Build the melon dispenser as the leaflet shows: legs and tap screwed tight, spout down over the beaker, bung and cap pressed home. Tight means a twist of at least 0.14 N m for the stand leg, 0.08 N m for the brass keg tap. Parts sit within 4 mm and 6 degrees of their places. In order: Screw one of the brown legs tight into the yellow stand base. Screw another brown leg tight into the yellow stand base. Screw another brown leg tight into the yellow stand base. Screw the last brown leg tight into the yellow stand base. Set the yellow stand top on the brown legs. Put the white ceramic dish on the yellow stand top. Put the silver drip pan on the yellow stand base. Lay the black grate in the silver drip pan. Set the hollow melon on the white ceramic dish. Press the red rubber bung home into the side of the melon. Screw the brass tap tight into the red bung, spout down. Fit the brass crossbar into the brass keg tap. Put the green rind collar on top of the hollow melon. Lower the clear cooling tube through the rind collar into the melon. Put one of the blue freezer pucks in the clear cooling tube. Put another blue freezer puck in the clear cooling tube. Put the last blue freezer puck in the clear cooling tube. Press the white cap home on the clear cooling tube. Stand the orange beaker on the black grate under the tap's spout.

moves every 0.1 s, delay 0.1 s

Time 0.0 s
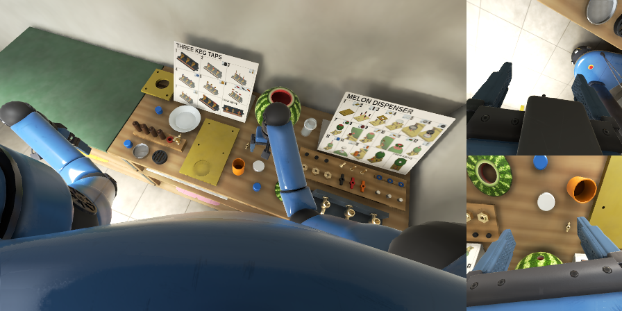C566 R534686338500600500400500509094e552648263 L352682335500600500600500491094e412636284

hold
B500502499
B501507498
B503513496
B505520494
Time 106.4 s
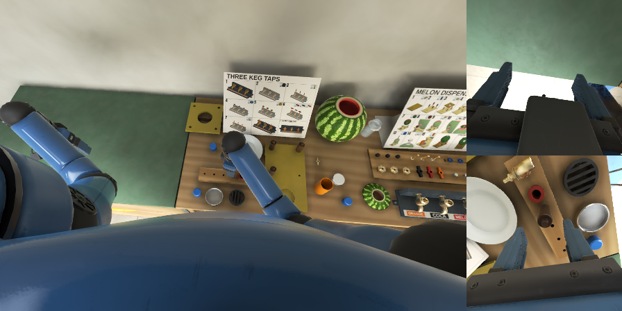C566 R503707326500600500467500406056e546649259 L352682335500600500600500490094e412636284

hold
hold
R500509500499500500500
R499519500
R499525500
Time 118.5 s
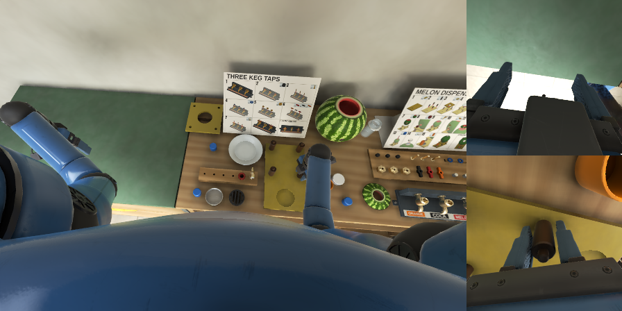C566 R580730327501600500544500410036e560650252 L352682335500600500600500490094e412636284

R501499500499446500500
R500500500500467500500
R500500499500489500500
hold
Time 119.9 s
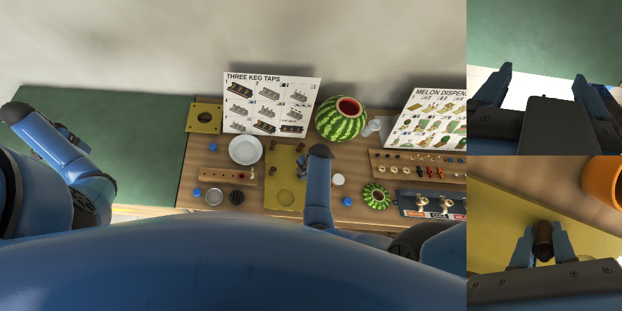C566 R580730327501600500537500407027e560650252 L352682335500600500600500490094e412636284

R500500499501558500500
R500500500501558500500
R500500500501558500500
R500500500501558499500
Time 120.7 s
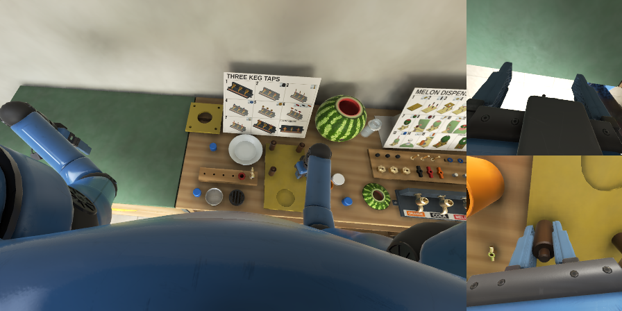C566 R580730327500600499400500496027e560650253 L352682335500600500600500490094e412636284

R501500501502558499500
R501500500501558499500
R501500500501558499500
R501500500501558499500
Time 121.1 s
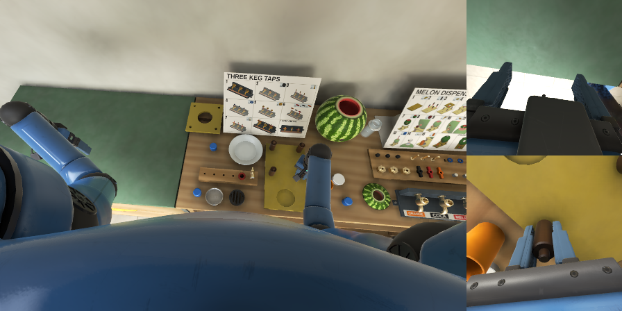C566 R580730327500600500434500575027e560650252 L352682335500600500600500490094e412636284

R501500500501558499500
R501500500501558499500
R501500500501558499500
R501500500501558499500
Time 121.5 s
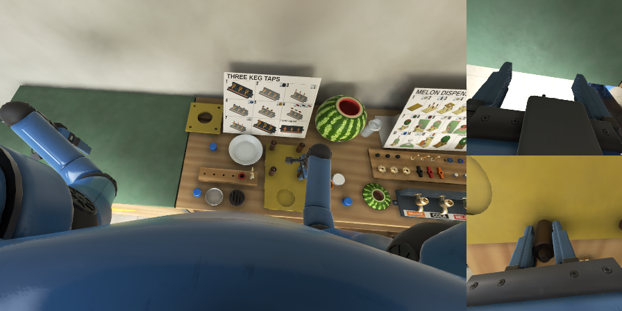C566 R580730327500600500507500600027e560650252 L352682335500600500600500490094e412636284

R501500500501558499500
R501500499501558499500
R501500499501558499514
R501500499501558499509
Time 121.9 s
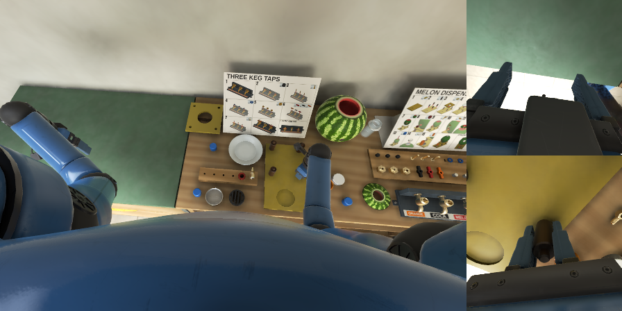C566 R580730327501600500582500557027e560650252 L352682335500600500600500490094e412636284

R501500499501555499500
R501500499501534499500
R500500500501507499500
R500500500500477500500
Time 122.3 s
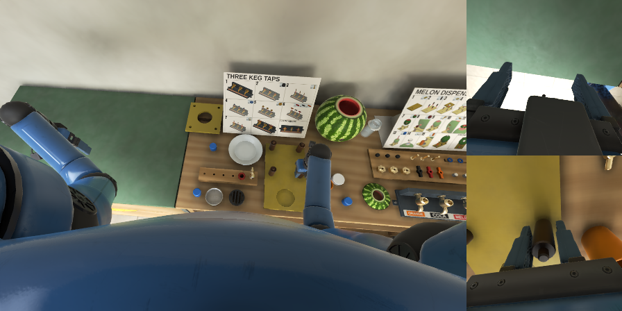C566 R580730327501600500600499499036e560650252 L352682336500600500600500490094e412636284

R500500500499453500500
R500500500499443500500
R500500500500442500500
R500500500500442500500
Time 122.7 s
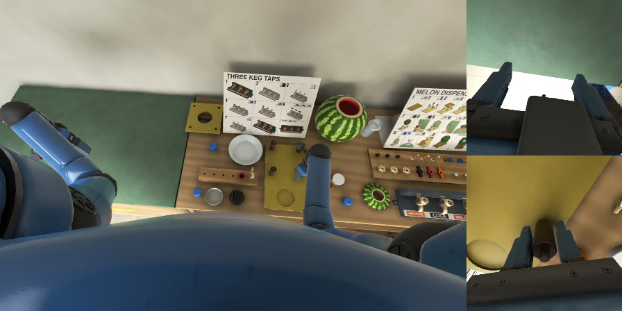C566 R580730327501600500570499571036e560650252 L352682335500600500600500490094e412636284

R500499500499442500500
R500499500499442500500
R500500500499442500500
R500500500499442500500
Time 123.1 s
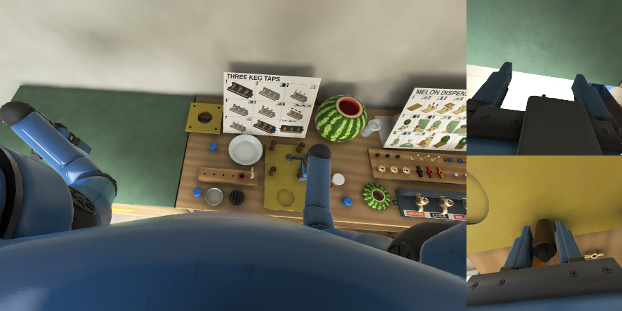C566 R580730327501600500488500599036e560650252 L352682335500600500600500490094e412636284

R500500500499442500500
R500500500500441500500
R500500500500442500500
R501500499499442500500
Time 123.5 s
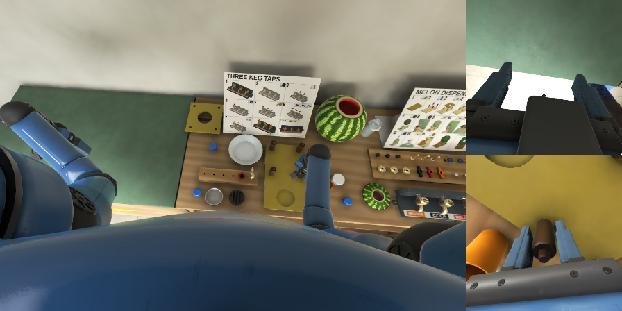C566 R580730327501600500421501561036e560650252 L352682335500600500600500490094e412636284

R501499499499442500500
R500499500499442500500
R500500500499442500500
R500500500499442500500
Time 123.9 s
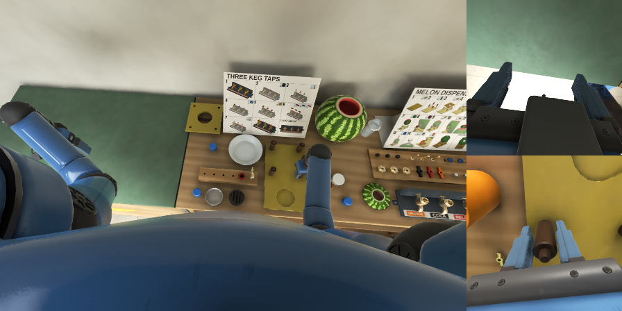C566 R580730327501600500406501466036e560650252 L352682335500600500600500490094e412636284

R500500500500442500500
R500500500500442500500
R500500500499442499500
R500499500499442499500
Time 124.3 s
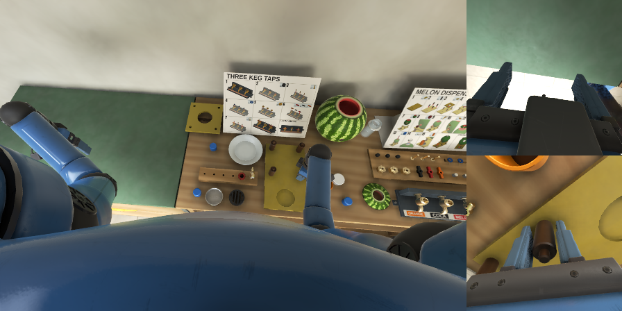C566 R580730327501600500467500405036e560650252 L352682335500600500600500490094e412636284

R500499500499442500500
R500500500499442500500
R500500500500442500486
R500500500500442500500
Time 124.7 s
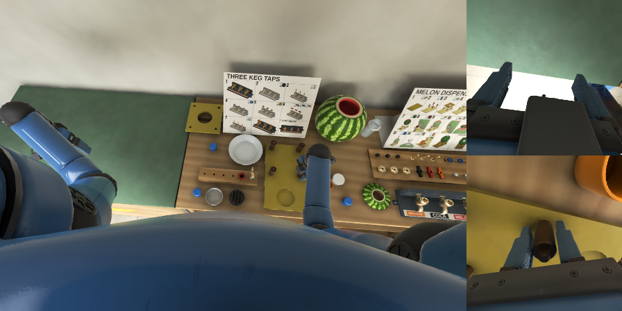C566 R580730327502600500544499410036e560650252 L352682335500600500600500490094e412636284

R500500499499446500500
R500500500499466500500
hold
hold
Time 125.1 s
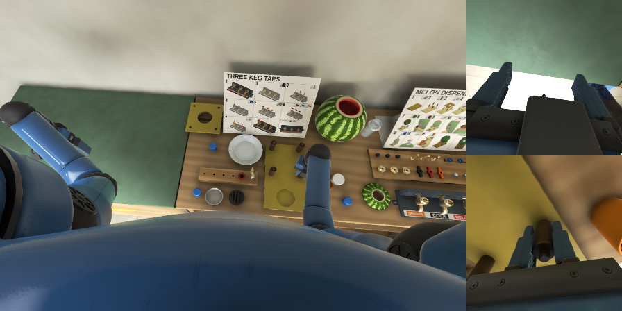C566 R580730327501600500589499454027e560650252 L352682336500600500600500490094e412636284

hold
R501500500500525500494
R501500500501550500500
R501500500501557500500
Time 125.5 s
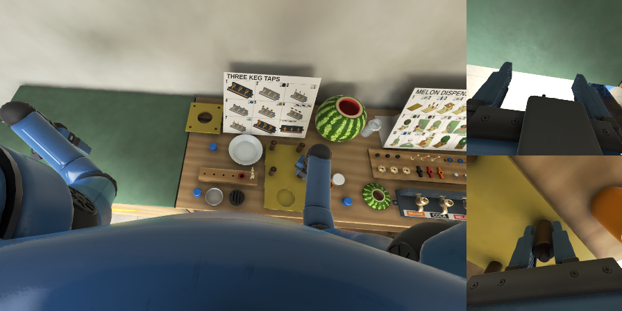C566 R580730327501600500565500424027e560650252 L352682335500600500600500490094e412636284

R500500500500558500500
R500500500501558500500
R501500500501558500500
R501500500501558500500
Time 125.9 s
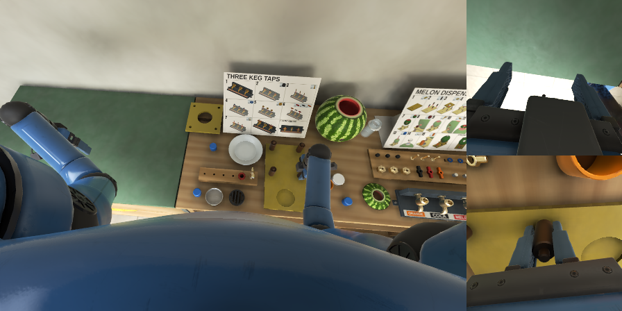C566 R580730327501600500482500402027e560650252 L352682335500600500600500490094e412636284

R501500500501558499500
R501500500501559500500
R501500500501558500500
R501500500501558499500
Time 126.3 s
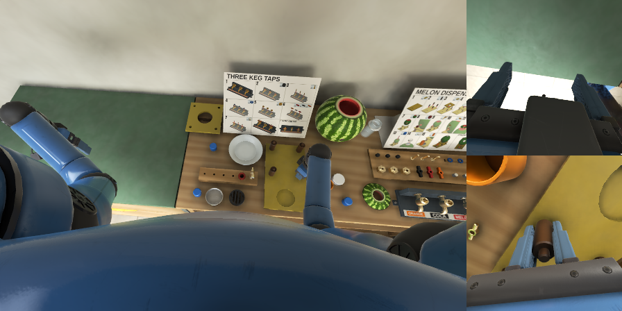C566 R580730327501600499412500453027e560650253 L352682335500600500600500490094e412636284

R501500500501558499500
R501500500501558499500
R501500500501558499500
R501500500501558499500
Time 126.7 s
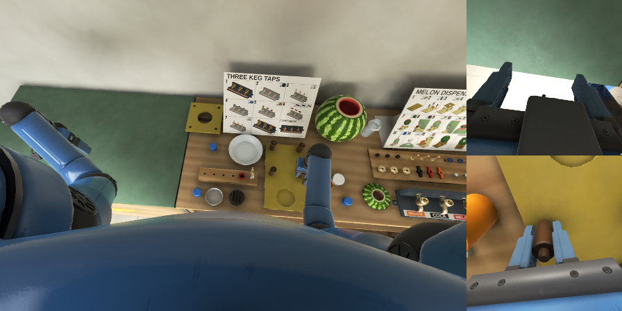C566 R580730327500600499404500529027e560650253 L352682335500600500600500490094e412636284

R501500500501559498500
R501500500501558498500
R501500500501558499500
R501500500501558499500
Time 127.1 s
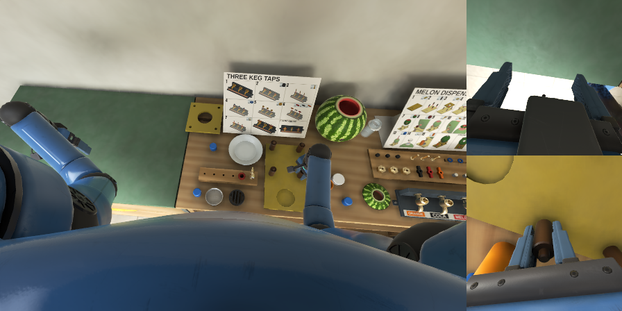C566 R580730327500600500474500596027e560650253 L352682335500600500600500490094e412636284

R501500500501558499500
R501500500501558499500
R501500500501558499500
R501500500501558499500
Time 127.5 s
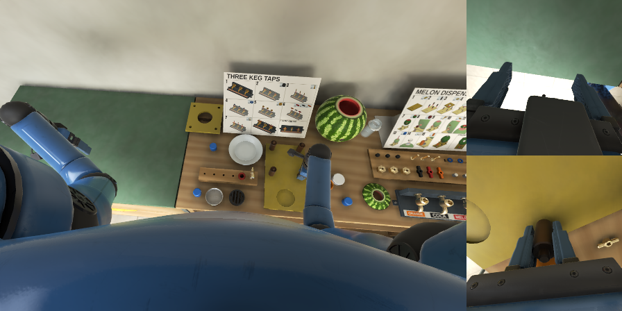C566 R580730327501600500559500581027e560650253 L352682335500600500600500490094e412636284

R501500500501558499515
R501500500501559499509
R501500500501555499500
R501500500501533499500
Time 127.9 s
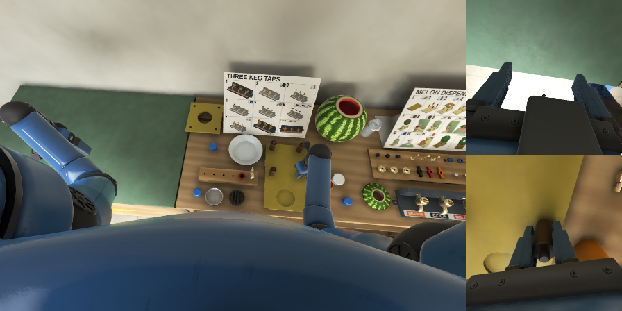C566 R580730327500600499600500507033e560650253 L352682335500600500600500490094e412636284

R500500500501507499500
R500500500500479499500
R500500500500457500500
R500499500499448500500
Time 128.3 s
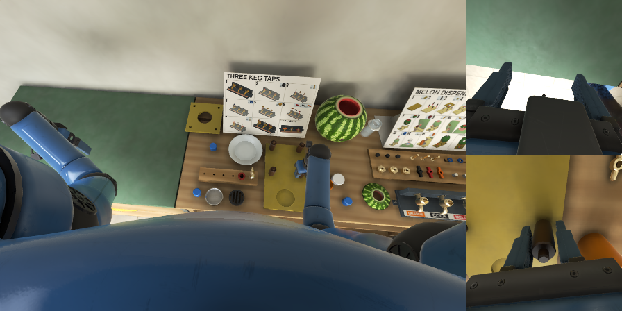C566 R580731327501600500595499531036e560650252 L352682335500600500600500490094e412636284

R500499499499447500500
R500500500500446500500
R500500500500446500500
R500500500499447500500
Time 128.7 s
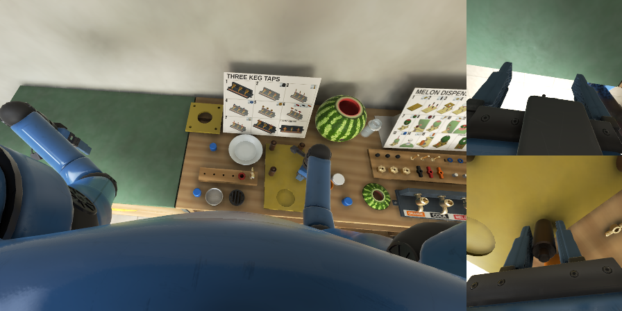C566 R580730327501600501542499591036e560650252 L352682335500600500600500490094e412636284

R500500499499447500500
R500500500499447500500
R500500500499446500500
R500499500499446500500
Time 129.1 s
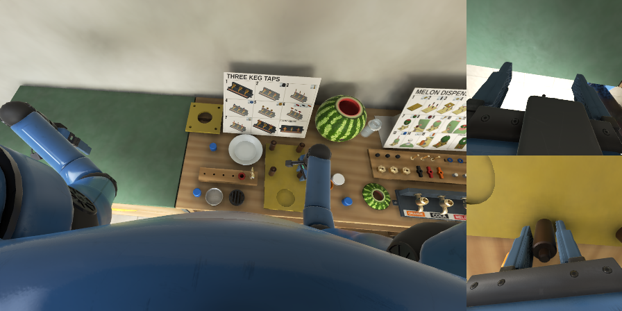C566 R580731327501600500461501592036e560650253 L352682335500600500600500490094e412636284

R500500500500447500500
R500500500500447500500
R500500499499447500500
R500499499499446500500
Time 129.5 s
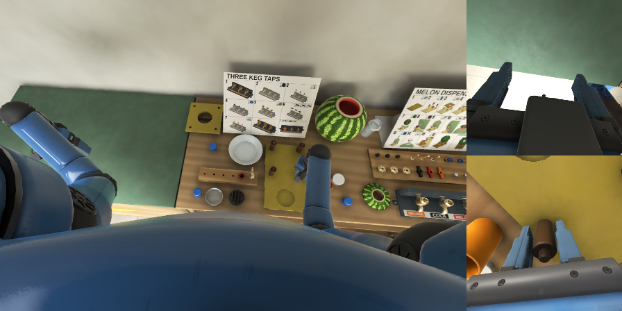C566 R580731327501600500410501544036e560650252 L352682335500600500600500490094e412636284

R500499500499447500500
R500500500499447500500
R500500500500446500500
R500500500500447500500
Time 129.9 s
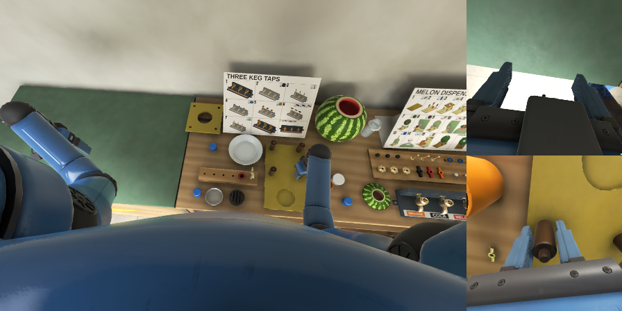C566 R580730327501600500411501454036e560650252 L352682335500600500600500490094e412636284

R500500500499447500500
R500500500499447500500
R500500500500447500486
R500500500500446500500
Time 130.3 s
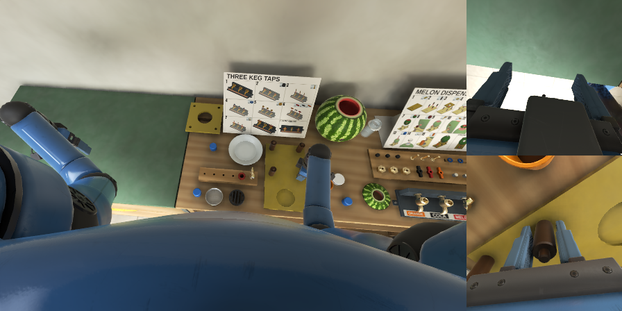C566 R580731327501600500473500404036e560650252 L352682335500600500600500490094e412636284

R500499500500450500500
R500499500500470500500
R500500500500494500500
R500500500500522500500
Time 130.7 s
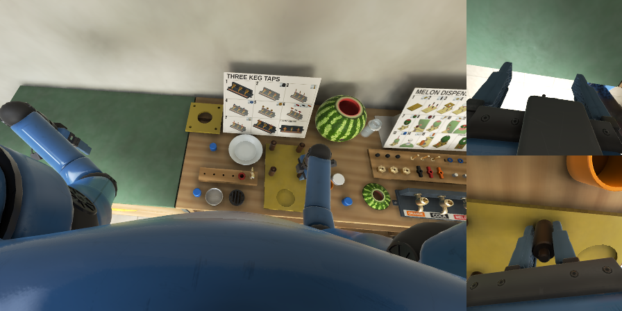C566 R580730327501600500518500402027e560650252 L352682335500600500600500490094e412636284

R500500500500544500500
R500500500501553500494
R500500500501554500500
R500500500501555500500
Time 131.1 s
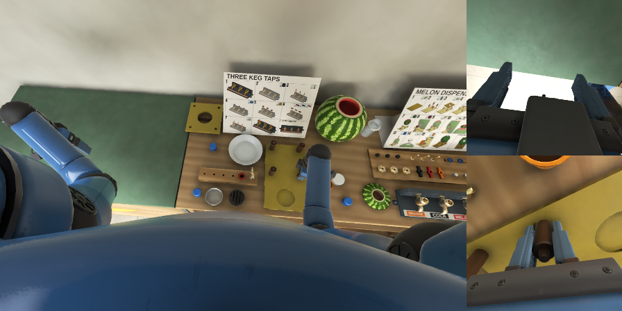C566 R580730327501600500456500410027e560650252 L352682335500600500600500490094e412636284

R500500500501555500500
R500500500501555499500
R500500500501555499500
R501500500501555499500
